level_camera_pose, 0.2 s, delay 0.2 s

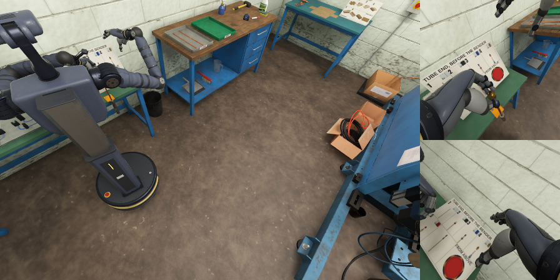R -606 681 1210, -55 82 16, -79 -57 23, 96, tips 15 -12 123, 21 106 124, 4 106 125, -13 107 122, -28 104 102. L -696 781 1032, 35 92 16, 35 2 -94, 16, tips 16 -31 124, 24 -62 125, 6 -63 124, -10 -43 56, -22 -42 51. Base. Camera 1050, 7 83 56, 100 -8 0
R348670552445582516421443523096t500500500i500500500m500500500r500500500l500500500 L326695508535592516535502406016t500500500i500500500m500500500r500500500l500500500 B500500500

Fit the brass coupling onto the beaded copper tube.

L326694508535592515535502406002t501493498i499503499m500502499
